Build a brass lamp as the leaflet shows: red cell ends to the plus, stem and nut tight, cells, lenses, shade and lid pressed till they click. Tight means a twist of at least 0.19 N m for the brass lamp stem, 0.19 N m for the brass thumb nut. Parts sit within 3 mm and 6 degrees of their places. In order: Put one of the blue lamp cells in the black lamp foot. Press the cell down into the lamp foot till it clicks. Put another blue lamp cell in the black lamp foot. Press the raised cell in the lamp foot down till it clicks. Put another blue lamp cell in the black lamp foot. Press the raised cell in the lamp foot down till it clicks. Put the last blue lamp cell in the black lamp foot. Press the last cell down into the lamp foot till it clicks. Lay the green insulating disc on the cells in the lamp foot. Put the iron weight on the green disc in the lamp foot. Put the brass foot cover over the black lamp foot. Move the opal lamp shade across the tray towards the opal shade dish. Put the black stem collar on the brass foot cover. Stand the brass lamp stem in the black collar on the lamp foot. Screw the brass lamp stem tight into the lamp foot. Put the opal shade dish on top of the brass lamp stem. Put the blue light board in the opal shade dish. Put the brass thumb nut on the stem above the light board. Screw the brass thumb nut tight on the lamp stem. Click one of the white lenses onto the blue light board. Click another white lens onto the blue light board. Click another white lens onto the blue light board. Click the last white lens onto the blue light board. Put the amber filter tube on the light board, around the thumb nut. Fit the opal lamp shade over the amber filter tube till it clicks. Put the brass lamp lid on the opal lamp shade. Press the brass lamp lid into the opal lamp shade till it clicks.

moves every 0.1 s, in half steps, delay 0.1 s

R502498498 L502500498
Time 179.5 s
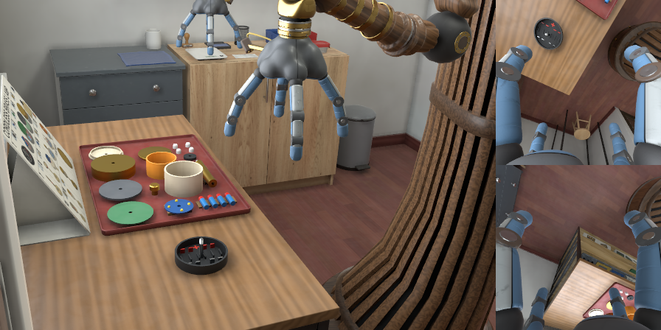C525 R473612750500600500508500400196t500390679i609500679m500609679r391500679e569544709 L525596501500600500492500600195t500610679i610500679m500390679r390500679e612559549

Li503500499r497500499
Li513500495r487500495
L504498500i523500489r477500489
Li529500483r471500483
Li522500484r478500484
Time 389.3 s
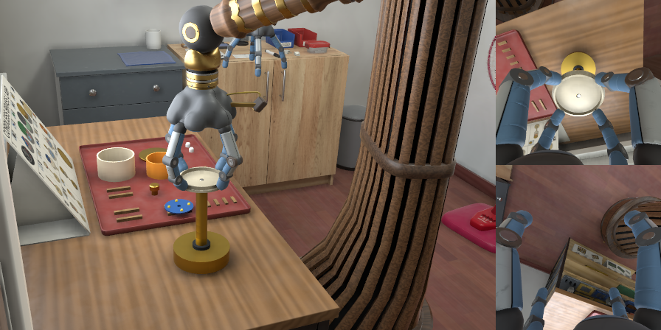C525 R515630755500600500509500400196t500390679i609500679m500609679r391500679e586502804 L485620498500600500577500436086t500553678i553500678m500448678r447500678e574507465

L502510500
L502512500
L502510500
hold
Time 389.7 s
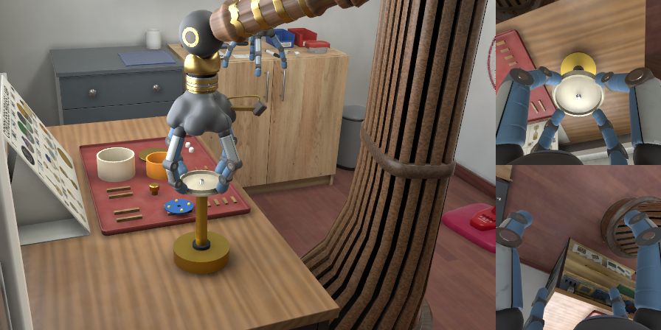C525 R515630755500600500509500400196t500390679i609500679m500609679r391500679e586502804 L484622498500600500577500436085t500553678i553501678m500448678r447500678e574509465

hold
L502504500
L500504500
L500504498i497499500m500505499
L502504498
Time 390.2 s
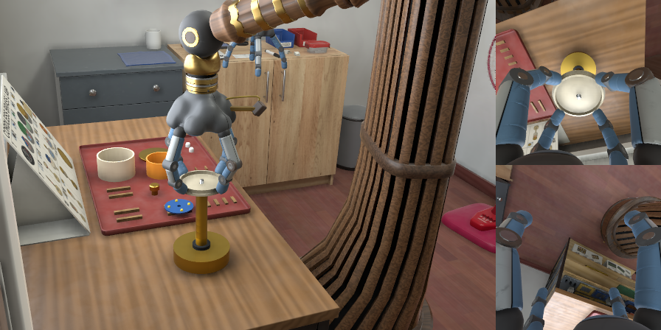C525 R515630755500600500509500400196t500390679i609500679m500609679r391500679e586502804 L484622498500600500577499436085t500553678i553501678m500448678r447501678e573509465

L504504498
L506504498
L506504500
L506504502
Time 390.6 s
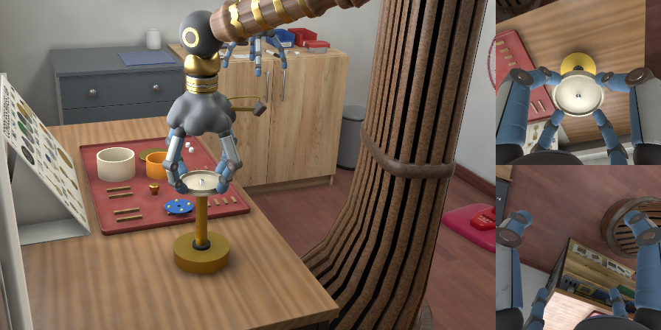C525 R515630755500600500509500400196t500390679i609500679m500609679r391500679e585502804 L485622498500600500577500436086t500553678i553500678m500447678r447500678e574509465

L504504502
L502504502
hold
L500504502
hold
L500504500
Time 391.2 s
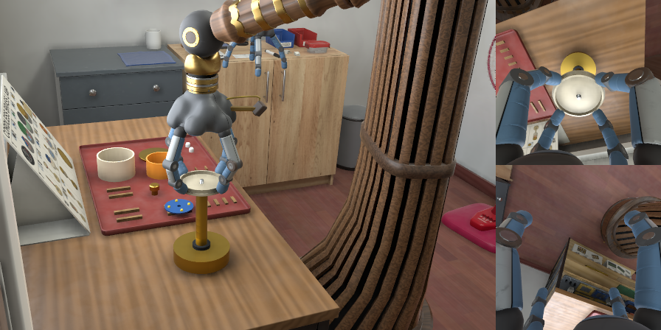C525 R515630755500600500509500400196t500390679i609500679m500609679r391500679e586502804 L484622498500600500577499436086t500553678i553500678m500447678r447501678e574509465

hold
L504504500
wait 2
L500504500
L498504500
L500504498
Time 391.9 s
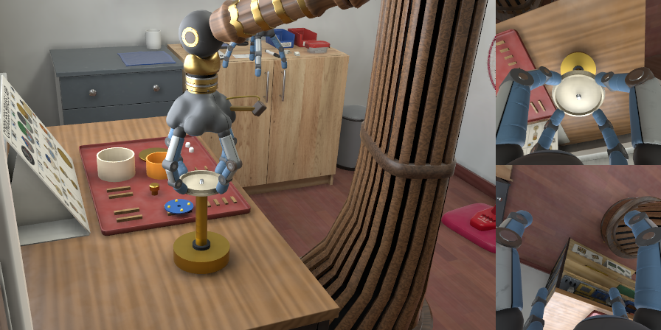C525 R515630755500600500509500400196t500390679i609500679m500609679r391500679e586502804 L484622498501600500577499436086t500553678i553500678m500448678r447501678e573509465

L502504496
L504502498
L506498500
L506498502
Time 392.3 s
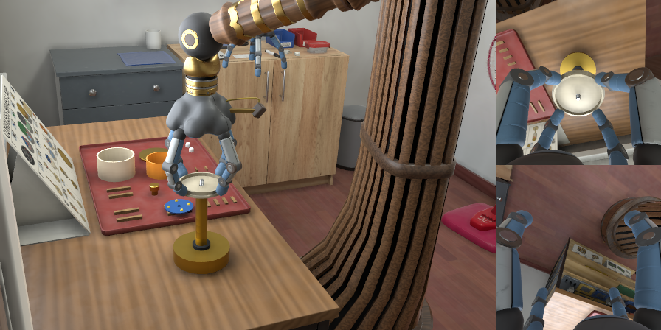C525 R515630755500600500509500400196t500390679i609500679m500609679r391500679e586502804 L484623497501600500577500436086t500553678i553500678m500447678r447500678e574510465

L506498504
L504498504
L500498504
L498498504
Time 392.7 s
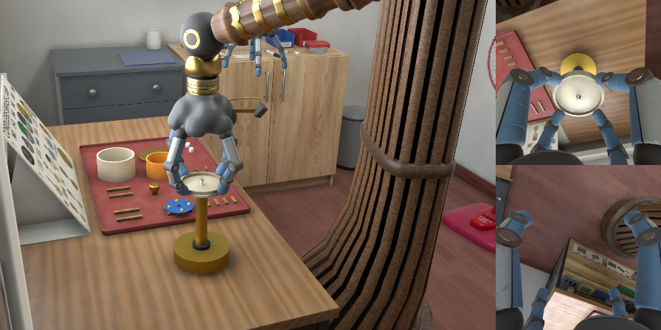C525 R515630755500600500509500400196t500390679i609500679m500609679r391500679e586502804 L485623498500600500577500436086t500553678i553500678m500447678r447500678e574510465

hold
L498498500
hold
L502498500
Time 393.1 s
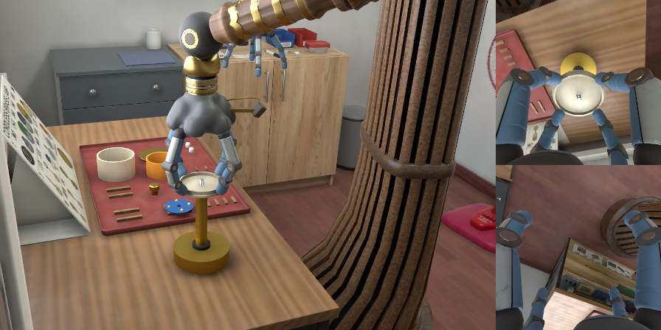C525 R515630754500600500509500400196t500390679i609500679m500609679r391500679e586502804 L484623498501600500577499436086t500553679i553500678m500448678r447501678e573510465

L504498500
hold
hold
L502502500e498496500
L502504500i498500500m499504499r503500500
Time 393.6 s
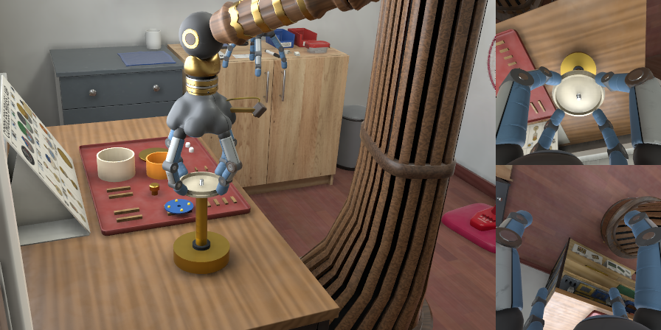C525 R515630755500600500509500400196t500390679i609500679m500609679r391500679e586502804 L484623498500600500577500436086t500553679i553500678m500448678r447501678e574510465

Lt500499500i499500500m500501500r501500500
L502500500t500501500i501500500m500499500r499500500
Lt500501500i501500500m500499500r499500500
Lt500502500i502500500m500498500r498500500
Lt500503500i503500500m500497500r497500500
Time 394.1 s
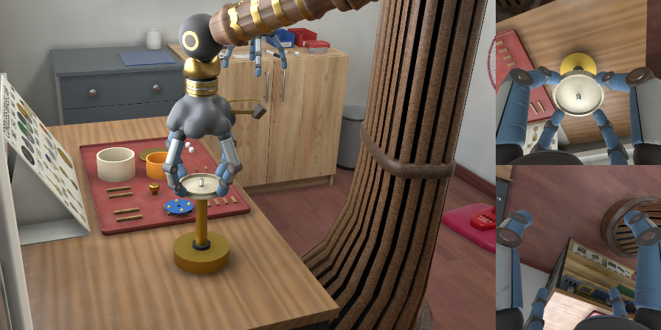C525 R515630755500600500509500400196t500390679i609500679m500609679r391500679e586502804 L484623498500600500577500436089t500555679i554500679m500446678r445501678e573510465

Lt500506500i506500500m500494500r494500500
Lt500508500i508500500m500492500r493500500
Lr494500500
Li504500500m500496500
hold
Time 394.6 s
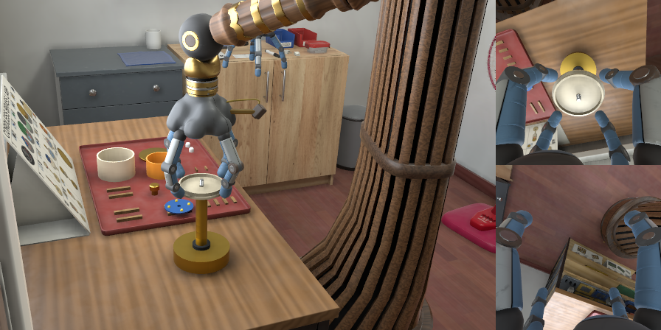C525 R515630755500600500509500400196t500390679i609500679m500609679r391500679e586502804 L484623498500600500577500436104t500563679i562500679m500439678r438501678e573510465

hold
hold
Li501500500
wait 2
L502476502t500495500i495500500m500504500r504499500
L500456508t500492500i492500500m500507500r507499500
L494450530500498500500t500488500i488500500m500512500r511500500
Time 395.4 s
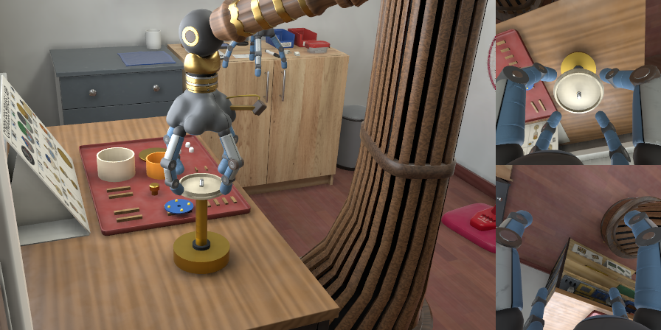C525 R515630754500600500509500400196t500390679i609500679m500609679r391500679e586502804 L484620498500600500577500436102t500561679i561500679m500439678r439500678e574508465

L482460558500494500500t500490500i489500500m500511500r511500500e466474508
L474488576500490500500t500494499i492500499m500508499r508500499e442490510
L470514586500488500500t500499500i499500500m500501500r501500500e428512510
L472530590502488500500t500499500i498500500m500501500r501500500e420526514
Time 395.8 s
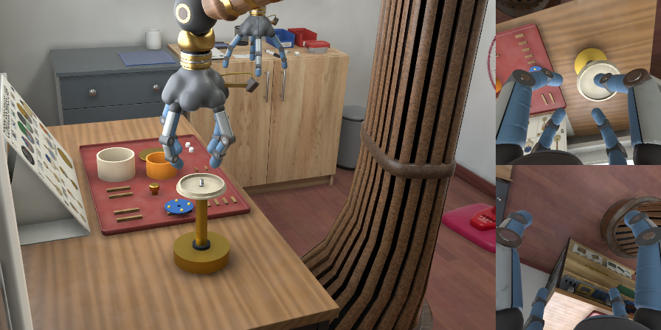C525 R515630755500600500509500400196t500390679i609500679m500609679r391500679e586502804 L480615511500600500580500440079t500549678i549500678m500451678r450500678e567504466

L474536588502488500500t500491498i488500497m500512497r512500497e420530516
L474538586500486500500t500499500i499500500m500501500r501500500e420534518
L474538584500486502500t500497499i495500499m500505499r505500499e418540524
L476548578500488502500t500504501i506500502m500495502r495500502e424546524
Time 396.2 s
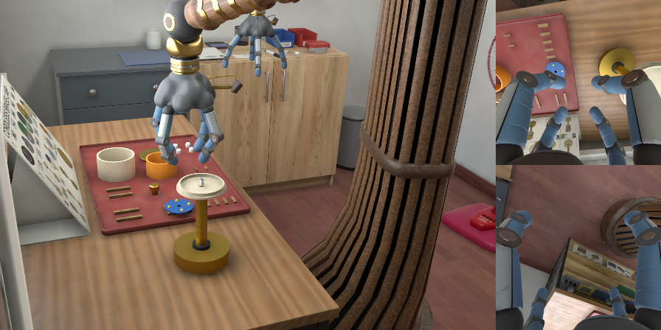C525 R515630755500600500509500400196t500390679i609500679m500609679r391500679e586502804 L473623531501600500586499449071t500546678i544500677m500455677r455500677e549510470

L480560570502488502500t500503501e428554528
L482572558502488502500i504500501
L488582542500488502500
L494586524500490502500
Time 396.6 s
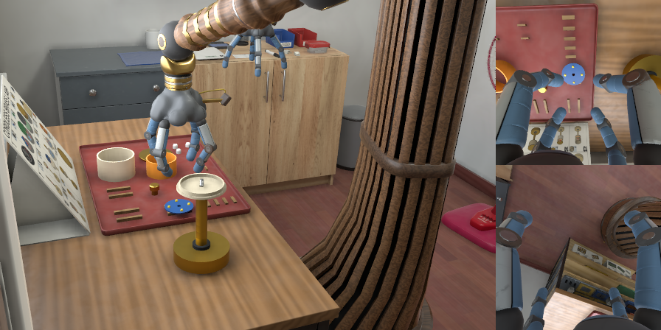C525 R515630755500600500509500400196t500390679i609500679m500609679r391500679e586502805 L468638545500600500591499458077t500549679i548500679m500452679r452500679e534521475

L500582510500492502500e480560514
L502566502e488544510
L502546500e496530504
L502522500
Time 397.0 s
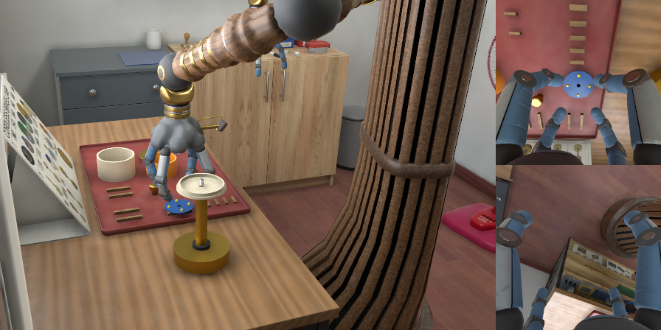C525 R515630755500600500509500400196t500390679i609500679m500609679r391500679e586502804 L467654548500600500593500462077t500549679i548500679m500452679r451500679e529535478

L502504498500500500500
L502498498
hold
hold
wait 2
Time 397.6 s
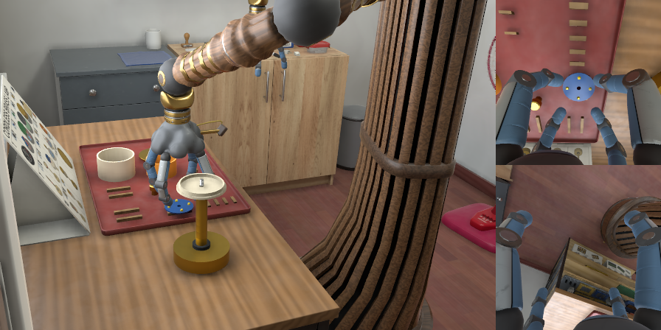C525 R515630755500600500509500400196t500390679i609500679m500609679r391500679e586502804 L467656547500600500593500462077t500549679i548500679m500452679r451500679e528537479

hold
L502500498
hold
L502498498
hold
L502498500500492500500
L502500500500476500500
L502500498500466500500
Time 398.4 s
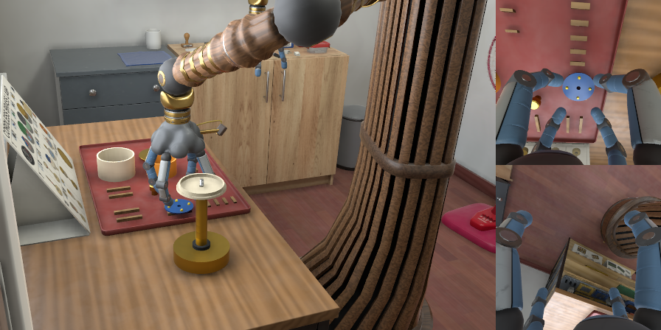C525 R515630755500600500509500400196t500390679i609500679m500609679r391500679e586502804 L467656547500600500594500467077t500549679i548500679m500452679r451500679e529537479

L502500498502464502500
L502498500502464502500e506510498
L504498498500464500500
L504498498500474500500
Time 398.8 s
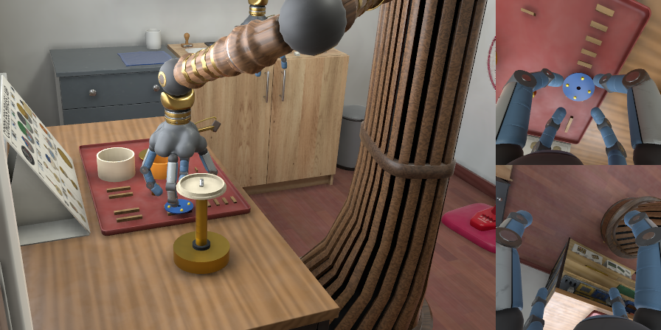C525 R515630755500600500509500400196t500390679i609500679m500609679r391500679e586502804 L467656547500600500600500494077t500549679i548500679m500452679r451500679e531540478

L502500500500488500500
L502500500
hold
hold
L502520500
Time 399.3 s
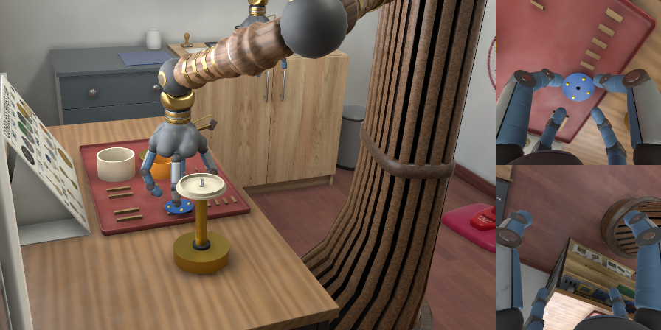C525 R515630755500600500509500400196t500390679i609500679m500609679r391500679e586502804 L467656547500600500600500503077t500549679i548500679m500452679r451500679e532541478

L504540500
L504544500
L502536500
L502520498
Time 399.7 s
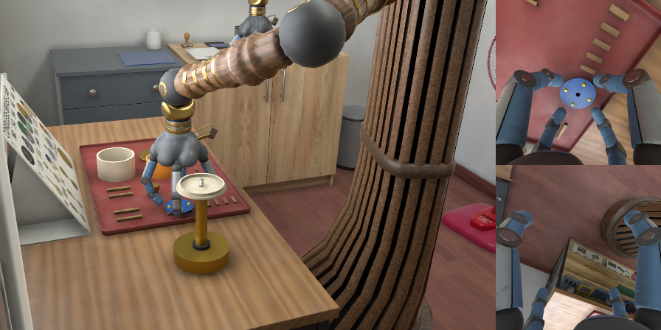C525 R515630755500600500509500400196t500390679i609500679m500609679r391500679e586502804 L468663547500600500600500503077t500549679i548500679m500452679r451500679e531546479

hold
Lt500495500i495500500m500505500r505500500
Lt500489500i489500500m500510500r511500500
Lt500497499i496500499m500504499r504500499
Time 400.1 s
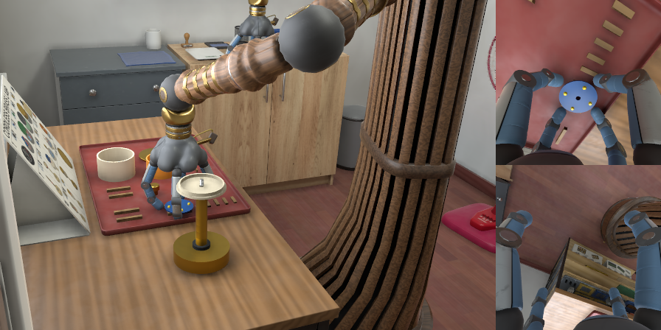C525 R515630755500600500509500400196t500390679i609500679m500609679r391500679e586502804 L468665547500600500600500503076t500548679i548500679m500452679r452500679e531548479

L502504500t500499499i497500499m500504499r503500499
hold
hold
hold
L504500500
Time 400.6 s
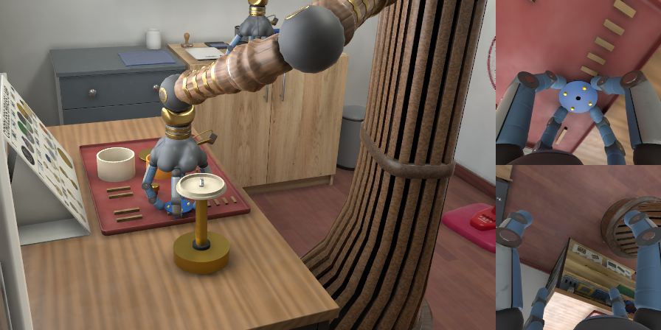C525 R515630755500600500509500400196t500390679i609500679m500609679r391500679e586502804 L467665547500600500600500503067t500543678i543500678m500457678r457500678e531548479

L504498500
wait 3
L502496500
L502498500
hold
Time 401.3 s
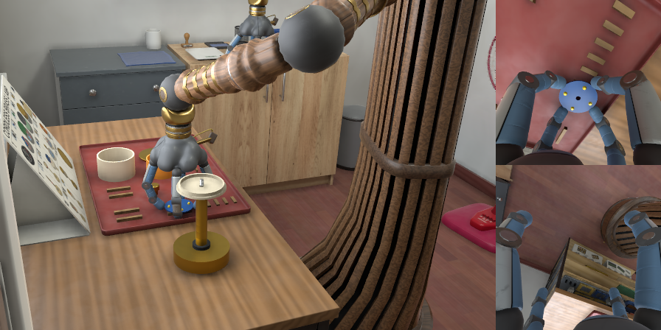C525 R515630755500600500509500400196t500390679i609500679m500609679r391500679e586502804 L467665547500600500600500503067t500543678i543500678m500457678r457500678e531548479

hold
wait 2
L502488500500516500500i499500500m500502499r501500500
L502478500500532500500t500502500i501500500m500500499r499500500
L502472500500536500500t500504501i504500501m501496501r496500501
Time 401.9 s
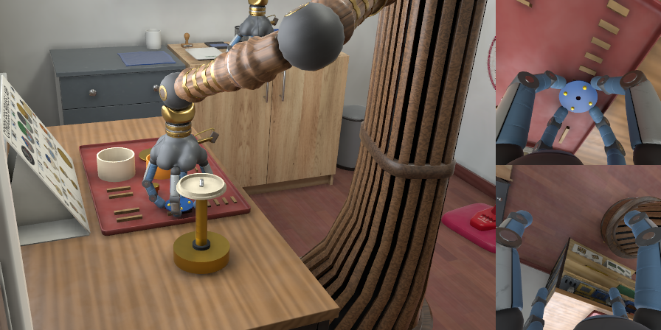C525 R515630755500600500509500400196t500390679i609500679m500609679r391500679e586502804 L468663548500600500600500495066t500543678i543500678m499457678r457500678e531547479

L500472500500536500500t500505501i506500501m500494501r494500501
L500474500500536500500m500495501e488468502
L502476500500532500500e488466502
L502484500500520500500
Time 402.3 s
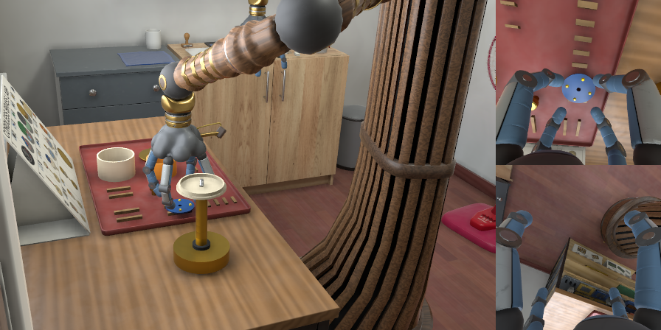C525 R515630755500600500509500400196t500390679i609500679m500609679r391500679e586502804 L467658548500600500595500468077t500548679i548500679m500452679r452500679e529540478

L502494500
hold
hold
L504520500
L506540500
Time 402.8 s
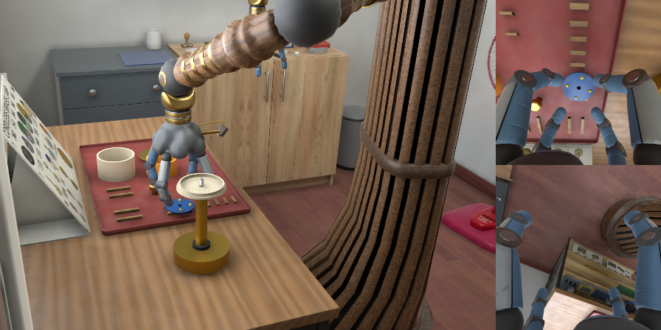C525 R515630755500600500509500400196t500390679i609500679m500609679r391500679e586502804 L467656548500600500593500462077t500549679i549500679m500452679r451500679e529537479

L504544500
L502534498
L504520498
hold
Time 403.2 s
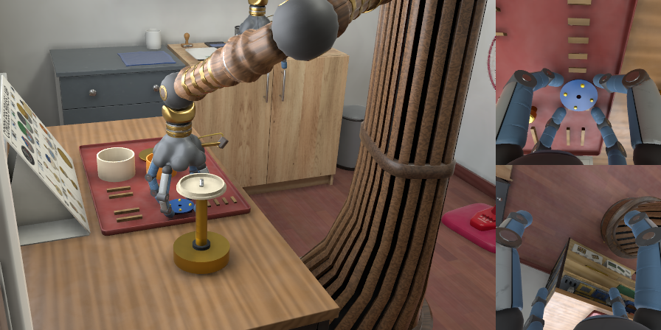C525 R515630755500600500509500400196t500390679i609500679m500609679r391500679e586502804 L468665548500600500593500462077t500549679i549501679m500452679r451500679e528543480

Lt500494500i495500500m500505500r506500500
L502506498t500489500i489500500m500511500r511500500
Lt500497499i495500499m500504499r505500499
Lt500498499i494500499m500505499r505500499
